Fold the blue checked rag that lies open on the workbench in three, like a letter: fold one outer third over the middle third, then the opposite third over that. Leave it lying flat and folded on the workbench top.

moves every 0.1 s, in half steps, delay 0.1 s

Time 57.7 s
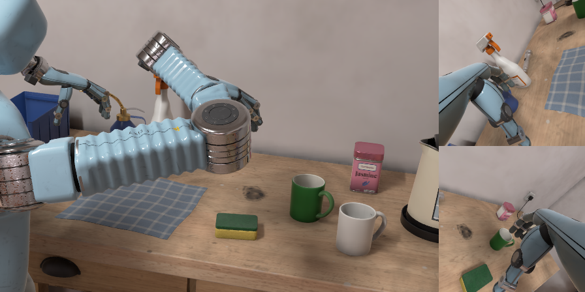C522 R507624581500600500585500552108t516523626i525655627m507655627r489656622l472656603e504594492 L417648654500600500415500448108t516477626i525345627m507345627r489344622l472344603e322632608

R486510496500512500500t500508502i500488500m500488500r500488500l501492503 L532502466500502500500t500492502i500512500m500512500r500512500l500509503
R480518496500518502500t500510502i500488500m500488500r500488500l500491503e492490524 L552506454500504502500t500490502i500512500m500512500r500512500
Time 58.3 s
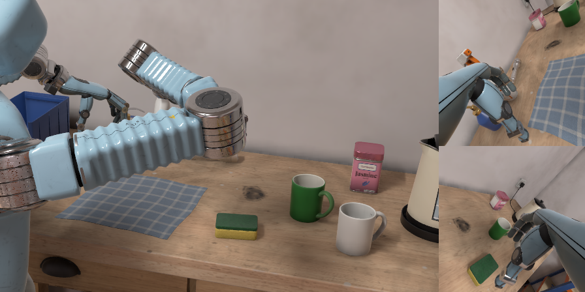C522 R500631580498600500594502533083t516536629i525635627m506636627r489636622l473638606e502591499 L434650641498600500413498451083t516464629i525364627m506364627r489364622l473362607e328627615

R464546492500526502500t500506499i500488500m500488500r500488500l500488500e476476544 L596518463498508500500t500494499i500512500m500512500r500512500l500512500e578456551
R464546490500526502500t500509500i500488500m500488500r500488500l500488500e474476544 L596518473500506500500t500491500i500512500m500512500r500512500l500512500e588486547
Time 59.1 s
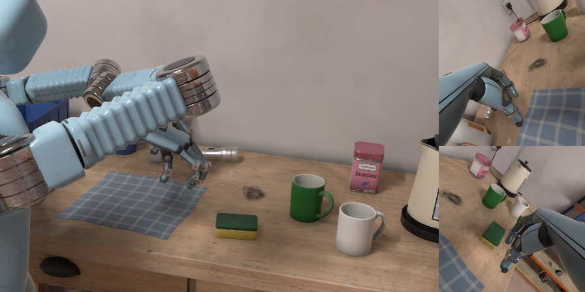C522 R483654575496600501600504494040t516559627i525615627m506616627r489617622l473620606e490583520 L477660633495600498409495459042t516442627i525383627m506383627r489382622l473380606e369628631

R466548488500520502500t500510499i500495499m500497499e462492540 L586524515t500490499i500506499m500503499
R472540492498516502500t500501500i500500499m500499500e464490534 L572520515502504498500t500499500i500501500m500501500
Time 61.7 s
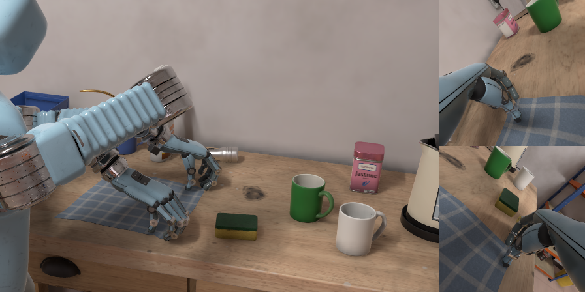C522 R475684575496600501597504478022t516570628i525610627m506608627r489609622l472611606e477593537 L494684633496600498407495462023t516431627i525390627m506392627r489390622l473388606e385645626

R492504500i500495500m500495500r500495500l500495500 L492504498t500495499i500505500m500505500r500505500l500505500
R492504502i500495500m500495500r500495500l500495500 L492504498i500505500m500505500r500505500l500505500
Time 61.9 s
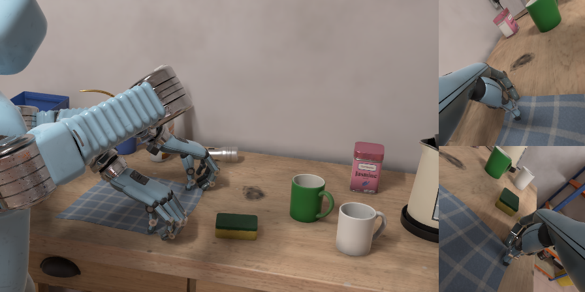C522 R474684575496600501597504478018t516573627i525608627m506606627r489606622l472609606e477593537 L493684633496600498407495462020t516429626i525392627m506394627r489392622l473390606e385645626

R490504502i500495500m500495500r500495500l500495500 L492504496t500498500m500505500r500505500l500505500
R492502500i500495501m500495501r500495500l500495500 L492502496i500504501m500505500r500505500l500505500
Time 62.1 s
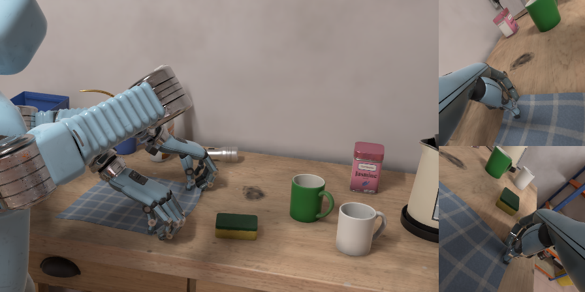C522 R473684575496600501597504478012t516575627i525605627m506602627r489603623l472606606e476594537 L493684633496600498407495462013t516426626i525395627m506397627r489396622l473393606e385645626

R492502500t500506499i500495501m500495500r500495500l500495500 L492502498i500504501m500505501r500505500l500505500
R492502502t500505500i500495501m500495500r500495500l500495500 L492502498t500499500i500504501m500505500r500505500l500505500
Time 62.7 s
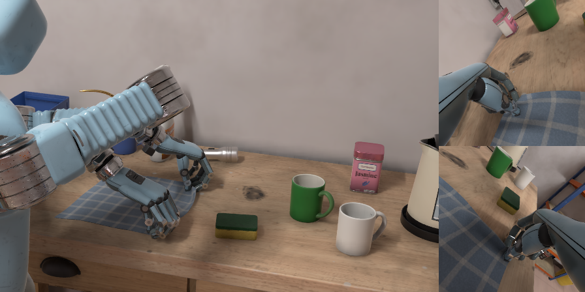C522 R472684576495600501597505478000t516579626i525597627m506594628r489594622l472596606e475594538 L491684632496600498407495462001t517421627i525402627m506406628r489405622l473403606e383645626

Rt500501500i500494500m500499499 Lt500494498i500505500r500504500
R498502500i499496500 L498502500i500505500
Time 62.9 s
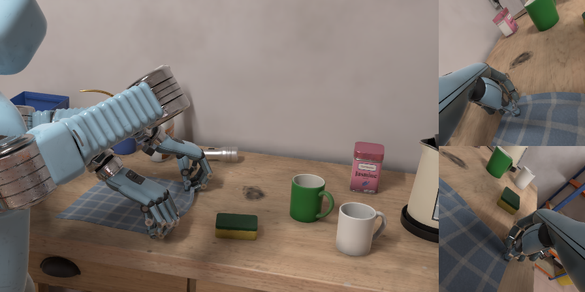C522 R472684576495600501597505478000t516580626i526595627m507593628r489591622l472593606e475594538 L491684632495600498407495462000t516423627i525405627m506408628r489408622l473406606e383645626

R498496500t500504499i499498500m500498499 L500496498t500497499i500502500m500501499
R498488498t500507498i499497499m500497499 L500488500t500496499m500502499
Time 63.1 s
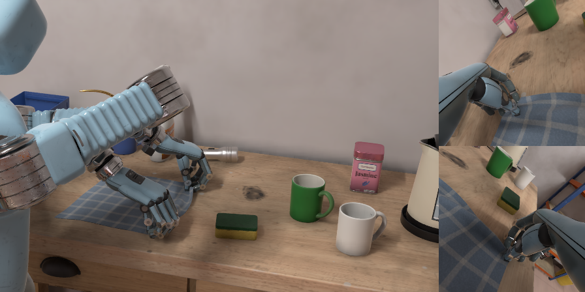C522 R472684576495600501597505478000t516579627i525593628m507593627r489590622l472593606e475594538 L491684632495600498408495462000t516422626i525407627m507408628r489410622l473407606e383644626

R500480498t501508497m500496499 L500478500t500493498i499502499m500503499
R500476498 L500476498t500492498i499503499m500504499
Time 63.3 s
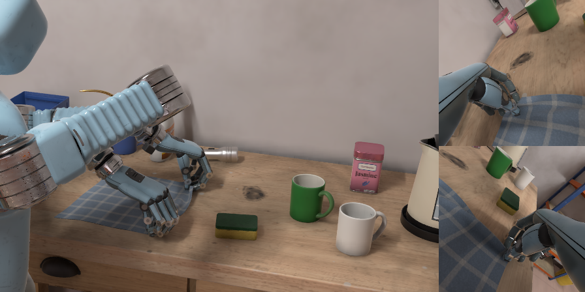C522 R472682576495600501597505478000t516579626i525594628m507593627r489590622l472593606e476593538 L491683632495600498408495462000t516421627i525407627m507407628r489410622l473407606e383644626

Rt501509497i498494498m499494499 L500484498t500491497i499504499m500505499
R500496500t501511497i498492499
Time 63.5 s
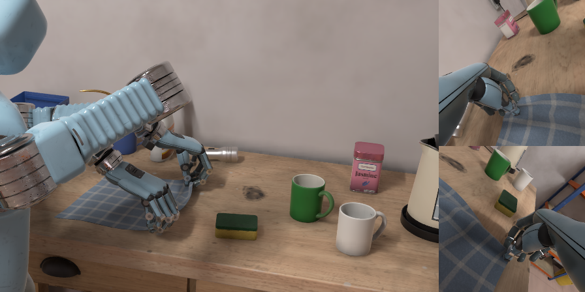C522 R472680576495600501597505478000t516580626i526594628m507594628r489590622l472593606e476591537 L491680632495600498408495462000t516421627i525407627m507407628r489410622l473407606e383643627

Ri498492498 Lm499505499
hold
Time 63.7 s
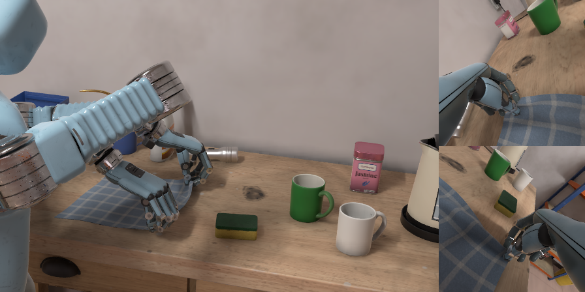C522 R472680576495600501597505478000t516580626i526593628m506592628r489590622l472593606e476591537 L491680632495600498408495462000t516421627i525407627m507408628r489410622l473407606e383643627

hold
hold
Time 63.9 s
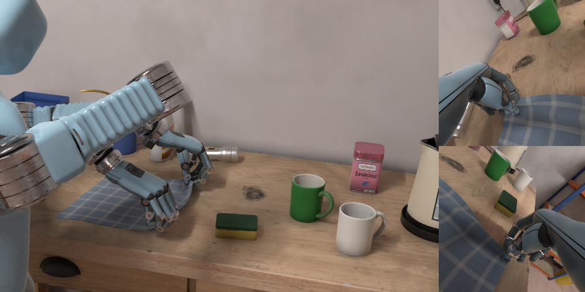C522 R472680576495600501597505478000t516580626i526593628m506592628r489590622l472593606e476591537 L491680632495600498408495462000t516421627i525407627m507408628r489410622l473407606e383643627

hold
Rt501511496
hold
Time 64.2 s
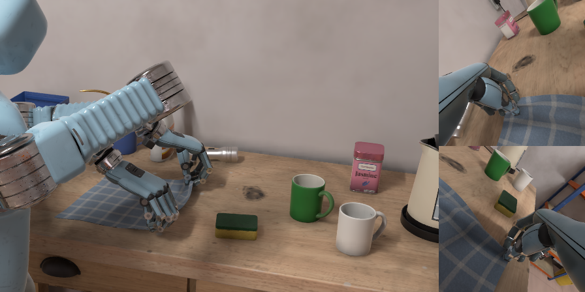C522 R472680576495600501597505478000t516579626i525593628m506592628r489590622l472593606e476591537 L491680632495600498407495462000t516421626i525407627m507408628r489410622l473407606e383643627

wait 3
R510498496 L508500496
R520500492 L520500494
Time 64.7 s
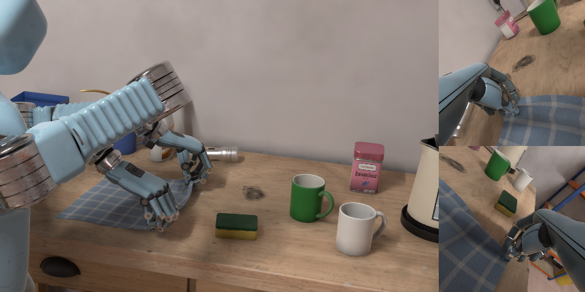C522 R472680576495600501597505478000t516579626i525593628m506592628r489590622l472593606e476591537 L491680632495600498407495462000t516421626i525407627m507408628r489410622l473407606e383643627

R530500490 L530500490
R536500488 L536500488
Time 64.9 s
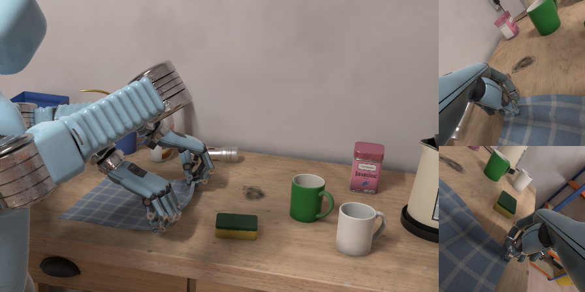C522 R474680575495600501598505478000t516579626i525593628m506592628r489590622l472593606e478590535 L494680631495600498408495462000t516421626i525407627m507408628r489410622l473407606e387643626

R540498486 L540498488
R540500486 L540498486
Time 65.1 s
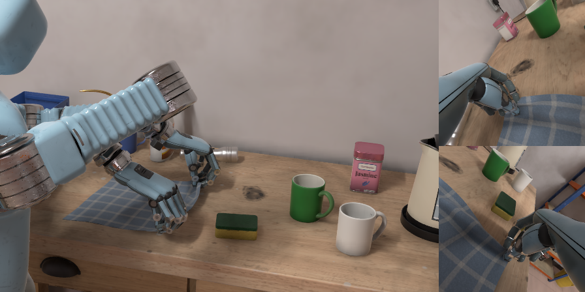C522 R478680574495600501597505478000t516579626i525593628m506592628r489590622l472593606e479590534 L497680630495600498407495462000t516421626i525407627m507408628r489410622l473407606e389644626

R536500488 L536500486
R526498490 L526496490
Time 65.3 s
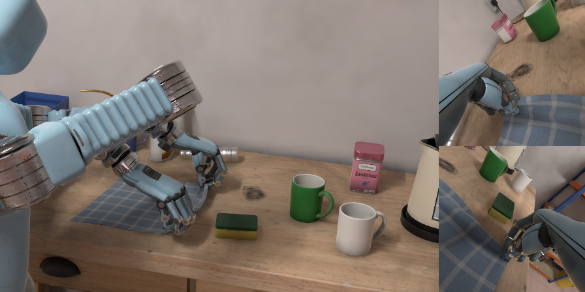C522 R483680572495600501597505478000t516579626i525593628m506592628r489590622l472593606e483589531 L502680628495600498408494462000t516421626i525407627m507408628r489410622l473407606e396644624

R504486498 L504486498
R482476506 L482476504
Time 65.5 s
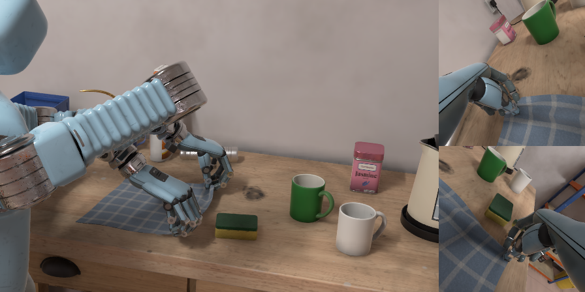C522 R485680571495600501597505478000t516579626i525593628m506592628r489590622l472593606e484589530 L505680628495600498408494462000t516421626i525407627m507408628r489410622l473407606e397644624

R460474514 L464474510
R448480516 L452480514
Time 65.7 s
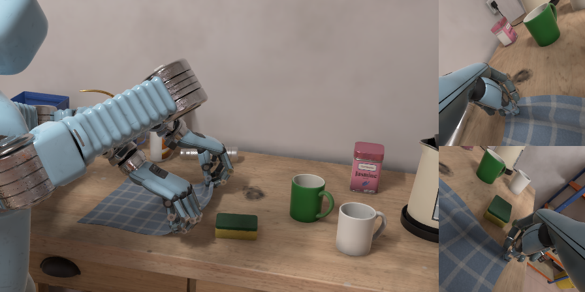C522 R483677572495600501597505478000t516579626i525593628m506592628r489590622l472593606e481587531 L502676628495600498407495462000t516421626i525407627m507408628r489410622l473407606e394643625

R444496518 L446496514
R444512518 L446512514
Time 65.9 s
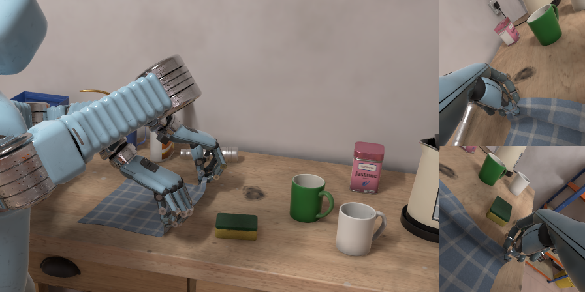C522 R478675574495600501598505478000t516579626i525593628m506592628r489590622l472593606e480586533 L498675630495600498408495462000t516421626i525407627m507408628r489410622l473407606e391642626

R448522518 L452524512
R456526514 L460526510
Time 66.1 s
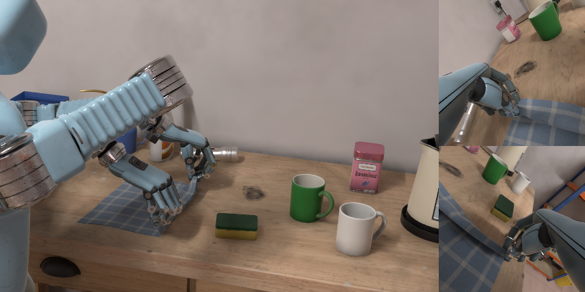C522 R472676576495600501597505478000t516579626i525593628m506592628r489590622l472593606e476588537 L492676631495600498408495462000t516421626i525407627m507408628r489410622l473407606e385642627

R468526510 L470526508
R478522506 L480520504
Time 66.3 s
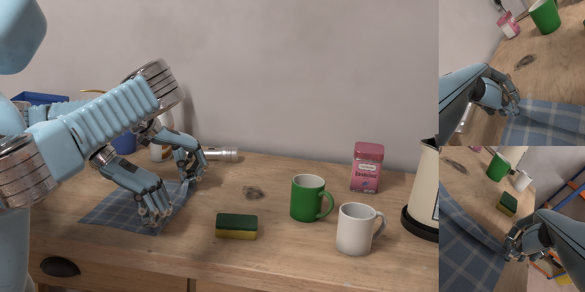C522 R467679578495600501597505478000t516579626i525593628m506592628r489590622l472593606e472591540 L487679633495600498408495462000t516421626i525407627m507408628r489410622l473407606e379642627

R488512502 L488512502
R496502500
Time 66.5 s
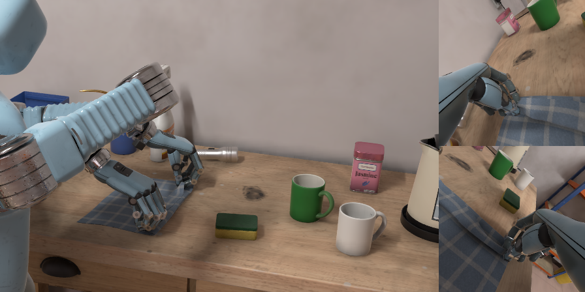C522 R464682579495600501597505478000t516579626i525593628m506592628r489590622l472593606e470594542 L485682634495600498407495462000t516421626i525407627m507407628r489410622l473407606e376643627

hold
hold
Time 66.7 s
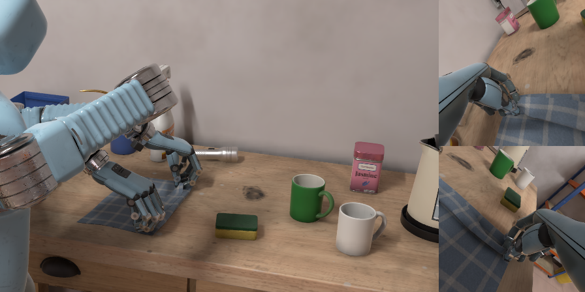C522 R464682579495600501597505478000t516579626i525593628m506592628r489590622l472593606e470594542 L484682634495600498407495462000t516421626i525407627m507407628r489410622l473407606e376643627

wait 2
R498500500t501510496 L498498500t500492497r500499500
R494500502t500503499i500502500m501504500r500507501l500507501 L494498502t500499499i500497500m500497499r500493501l499493501
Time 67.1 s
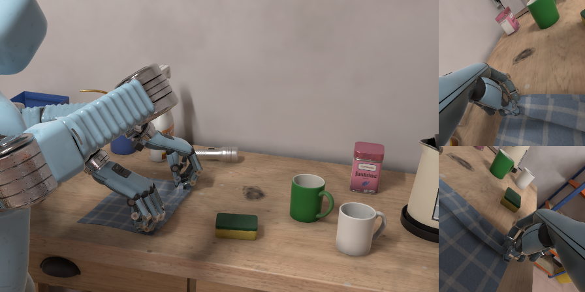C522 R464682579495600501597505478000t516579626i525593628m506592628r489590622l472593606e470594542 L484682633495600498407495462000t516421626i525407627m507407628r489410622l473407606e376643627

R486500502t500490501i501515500m501516500r500515501l499515502 L488500504t500510501i500485501m500487500r500485501l499487502
R480500504t500484501i499519500m500523500r500521500l501521500 L482500504t500515501i500481501m500480500r500480500l500479500
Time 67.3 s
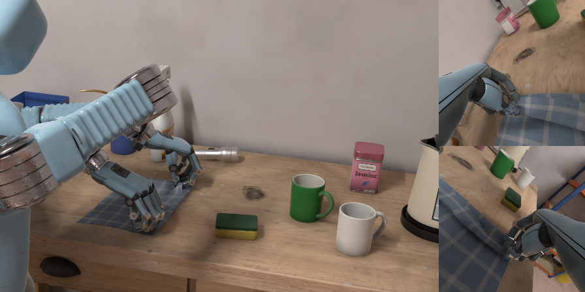C522 R463682579495600501597505478000t516580626i526595628m507595628r489594623l472597607e470594542 L484682634495600498407495462000t516421626i525405627m507406628r489406623l472403607e376643627

R474498508t501486501i499519499m499519499l501516500 L474498506t500515501i500482500m500482500l500483499e472486504
R468498510t500491501i499511499r500512499l501512498e486516510 L468500508t500510501i499490499m500489499r500489499l501488499e466482504
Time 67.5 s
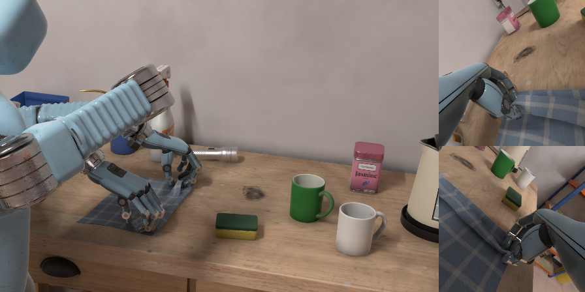C522 R460682580495600501597505478029t516567627i525611628m507614628r489611623l472614607e467595544 L480682635495600498408495462028t516433627i525388628m507389628r489390623l472387607e372641627

R462500510t500495501r500507499l500507499e488530510 L462500510t500504501r500494499l500494499
R458502512m500501500l500504499e478524514 L458500512t500501500r500496500
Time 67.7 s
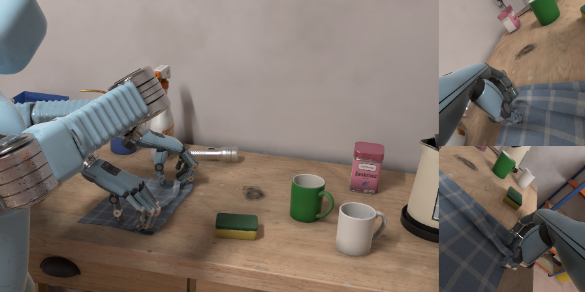C522 R457682581495600501597505478035t516564628i525616627m506616627r489615623l472618607e466596544 L478682636495600498407495462036t516437628i525385628m507385627r489386623l472383607e370640628

R452500514t500499498e468520518 L452498514
R450498514500498500500e472522514 L450500514t500498498
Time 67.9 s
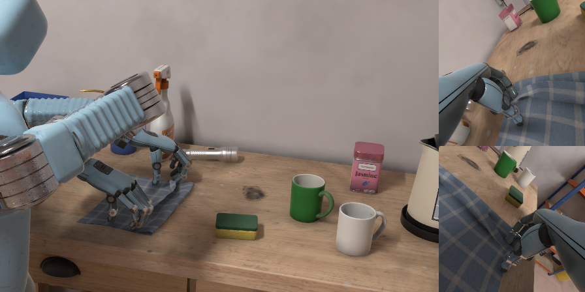C522 R452682583495600501597505478039t516561629i525617627m506617627r489617622l472620606e464599546 L473682637495600498408495462038t516439629i525384627m507384627r489384622l472381606e365638628

R464496508500492500500e484518508 L464496510500506500500
R478494504502486498500e492508504 L478492506500512498500
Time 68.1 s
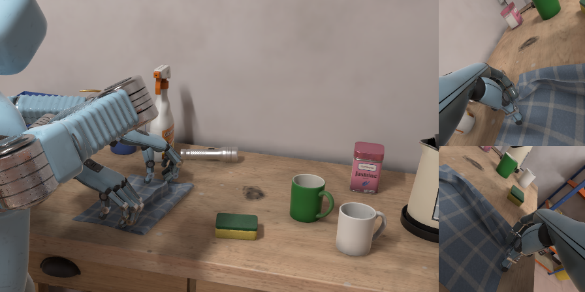C522 R447682584495600501598505480039t516561627i525617627m506617627r489618622l472620606e461601548 L467682639495600498407495463037t516437628i524384627m507384627r489384623l472381606e360636628

R482490502502478498500e496498502 L480488508500518498500
R476484504500472496500e500500500 L476484510500522496500
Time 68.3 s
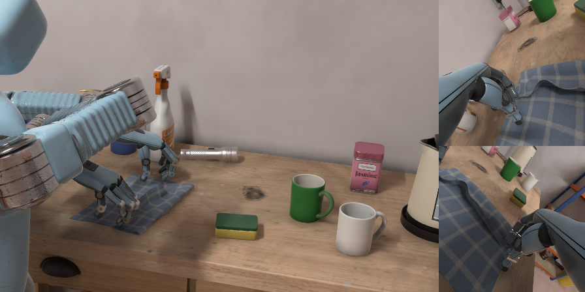C522 R444681585496600501599504488038t516562627i525617627m506617627r489618622l472620606e460602548 L465681640496600499405496470037t516437628i524384627m507384627r489384623l472381606e355631628

R472478504500470496500e500502500 L472478514500524496500
R470478502502470496500e500498500 L472476514500524496500
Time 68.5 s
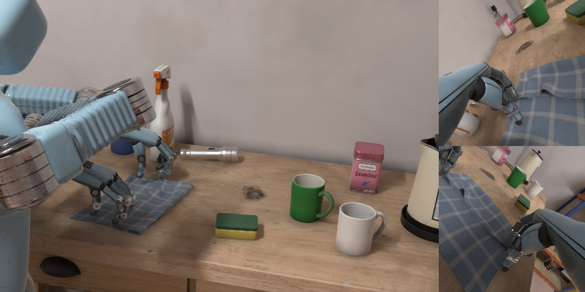C522 R441678586498600500600502500038t516562627i525617627m506617627r489618622l472620606e460602548 L462679641498600499402498479037t516437628i524384627m507384627r489384623l472381606e351625628

R472476500502470496500e500498500 L472476516500524496500
R472476500500470494500e500500500 L470476516500526496500
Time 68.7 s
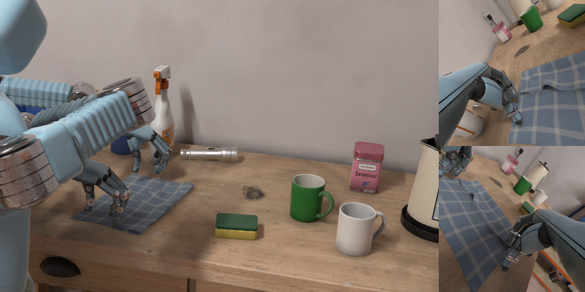C522 R439676586499600501600501509038t516562627i525617627m506617627r489618622l472620606e460602548 L460677643499600499401499486037t516437628i524384627m507384627r489384623l472381606e350622628

R472478502500470496500e500496500 L472476518500526496500
R472482500500470496500e500496500 L474480516500524496500
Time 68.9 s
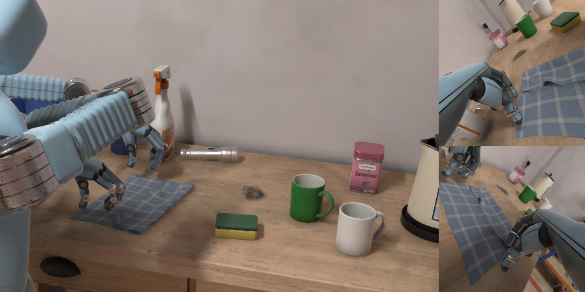C522 R435673586502600501597498523038t516562627i525617627m506617627r489618622l472620606e459601548 L456673645501600500400501499037t516437628i524384627m507384627r489384623l472381606e347618627

R476486500502472496500e498492500 L476486512500524496500
R480490502502474496500e498488500 L480490508500522496500
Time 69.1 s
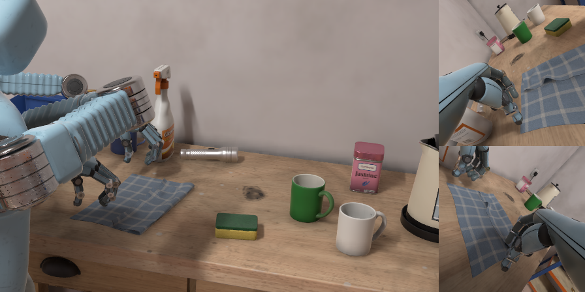C522 R432671586503600502594496534038t516562627i525617627m506617627r489618622l472620606e459601548 L453671647503600500400503508037t516437628i524384627m507384627r489384623l472381606e345620627

R484494502500478496500e500496500 L486494504500518498500
R490496502500484498500e506504498 L490498502500514498500
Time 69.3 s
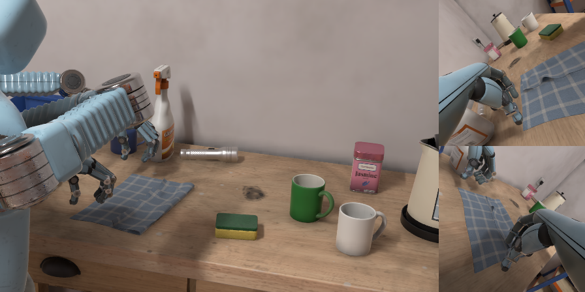C522 R431671587504600502591495541038t516562627i525617627m506617627r489618622l472620606e459600549 L452671647505600499401505513037t516437628i524384627m507384627r489384623l472381606e345621626

R496498500500492500500e506504498 L494498502500508498500
hold
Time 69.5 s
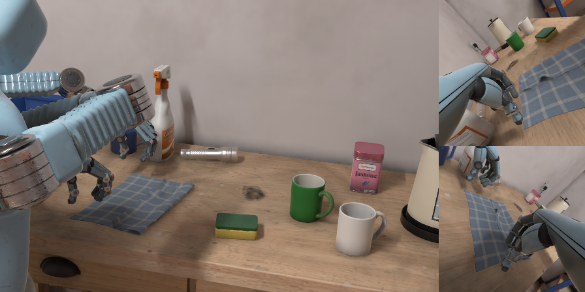C522 R430671587505600502589495545038t516562627i525617627m506617627r489618622l472620606e459600548 L451671648506600499402506518037t516437628i524384627m507384627r489384623l472381606e346623626

hold
hold
hold
